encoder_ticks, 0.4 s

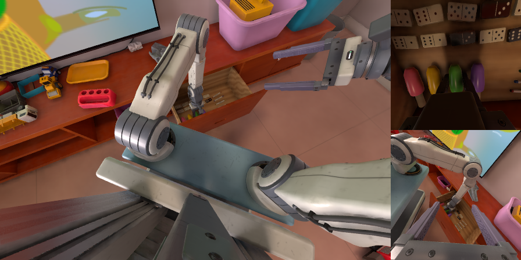R joints 23 -8 134 55 80 34, 539 -80 556, 13 82 -56, 96 4 28, 80. L joints -1 76 106 57 7 -9, 608 152 14, -10 -10 -99, 72 -69 -1, 31. Torso joints 210. Camera 213 20 818, 34 13 -93, 35 -94 0
2305,1956,3572,2674,2963,2430,80,2031,2914,3252,2695,2126,1941,31,210

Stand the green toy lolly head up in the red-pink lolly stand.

2305,1956,3572,2674,2963,2429,80,2035,2845,3310,2674,2134,1951,20,210
